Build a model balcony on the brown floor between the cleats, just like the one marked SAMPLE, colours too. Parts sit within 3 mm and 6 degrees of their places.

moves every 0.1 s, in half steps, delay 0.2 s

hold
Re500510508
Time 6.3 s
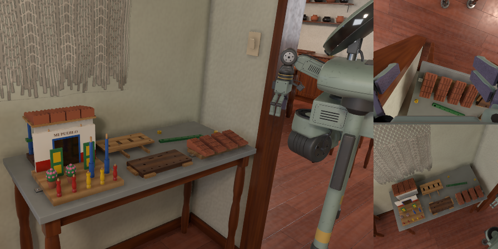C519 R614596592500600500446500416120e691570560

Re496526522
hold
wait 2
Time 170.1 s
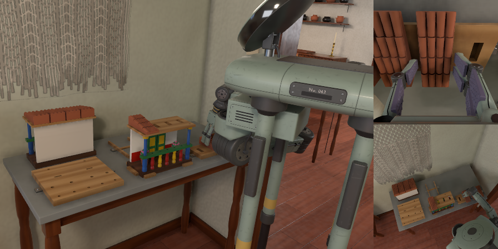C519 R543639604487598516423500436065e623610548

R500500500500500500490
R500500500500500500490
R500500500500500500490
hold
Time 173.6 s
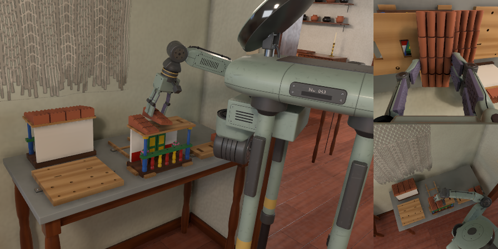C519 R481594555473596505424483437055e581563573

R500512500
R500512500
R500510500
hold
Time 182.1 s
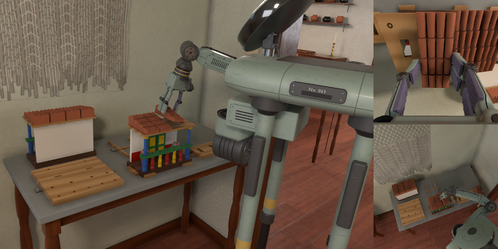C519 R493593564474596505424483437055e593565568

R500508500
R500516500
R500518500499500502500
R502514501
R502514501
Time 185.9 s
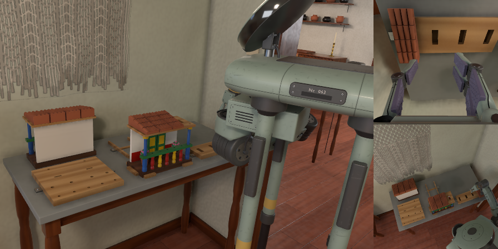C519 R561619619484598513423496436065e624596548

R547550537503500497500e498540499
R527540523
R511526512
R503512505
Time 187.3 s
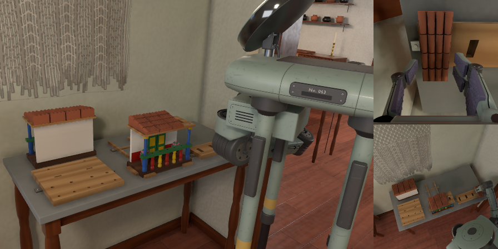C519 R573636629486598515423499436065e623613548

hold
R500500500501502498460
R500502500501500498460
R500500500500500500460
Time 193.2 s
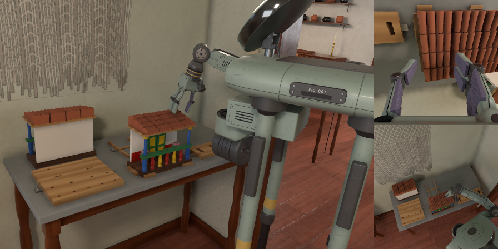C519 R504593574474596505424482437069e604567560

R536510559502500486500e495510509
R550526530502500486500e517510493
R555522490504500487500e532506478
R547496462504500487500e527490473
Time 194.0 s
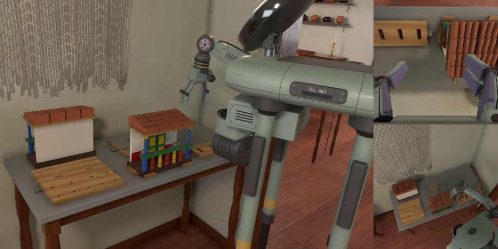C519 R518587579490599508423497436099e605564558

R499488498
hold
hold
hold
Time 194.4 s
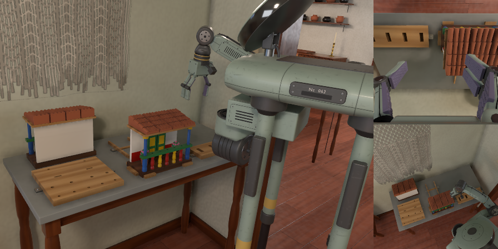C519 R519580577493599508423500436099e601563561

hold
hold
hold
hold
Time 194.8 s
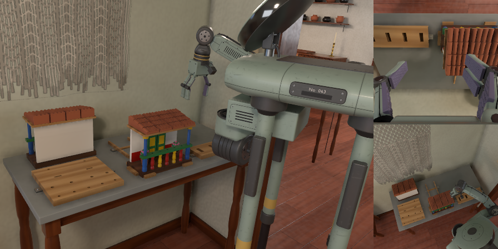C519 R519580577493599508423500436099e601563561

hold
hold
hold
hold
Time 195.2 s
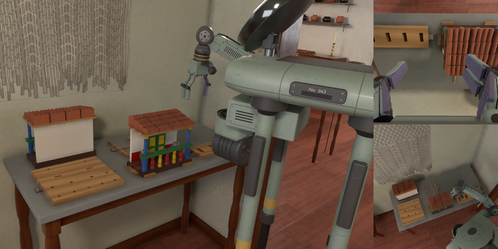C519 R519580577493599508423500436099e601563561

done
